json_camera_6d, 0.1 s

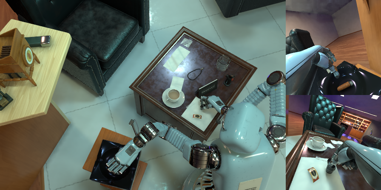R 389 68 1732, -29 44 85, -42 -85 30, 0, tips 19 78 127, 17 107 127, 7 70 80, -10 64 57, -22 63 50. L -136 321 1335, -32 36 88, 62 -62 48, 49, tips 16 -56 128, 25 -122 127, 7 -122 127, -11 -123 122, -27 -126 107. Camera 1682, -4 -43 -90
{"right": {"position": [0.389, 0.068, 1.732], "rotation": [-0.859, 0.274, -0.432, -0.424, -0.854, 0.302], "gripper": 0.000, "thumb": [0.019, 0.078, 0.127], "index": [0.017, 0.107, 0.127], "middle": [0.007, 0.070, 0.080], "ring": [-0.010, 0.064, 0.057], "little": [-0.022, 0.063, 0.050]}, "left": {"position": [-0.136, 0.321, 1.335], "rotation": [-0.715, -0.698, 0.028, 0.622, -0.618, 0.480], "gripper": 0.049, "thumb": [0.016, -0.056, 0.128], "index": [0.025, -0.122, 0.127], "middle": [0.007, -0.122, 0.127], "ring": [-0.011, -0.123, 0.122], "little": [-0.027, -0.126, 0.107]}}

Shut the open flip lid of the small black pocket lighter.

{"right": {"position": [0.393, 0.067, 1.736], "rotation": [-0.806, 0.176, -0.565, -0.407, -0.858, 0.313], "gripper": 0.000, "thumb": [0.018, 0.087, 0.124], "index": [0.018, 0.094, 0.125], "middle": [0.007, 0.069, 0.076], "ring": [-0.010, 0.065, 0.057], "little": [-0.022, 0.063, 0.050]}, "left": {"position": [-0.136, 0.321, 1.335], "rotation": [-0.715, -0.699, 0.027, 0.622, -0.618, 0.481], "gripper": 0.049, "thumb": [0.016, -0.056, 0.127], "index": [0.025, -0.122, 0.127], "middle": [0.007, -0.122, 0.127], "ring": [-0.011, -0.123, 0.122], "little": [-0.027, -0.126, 0.107]}}
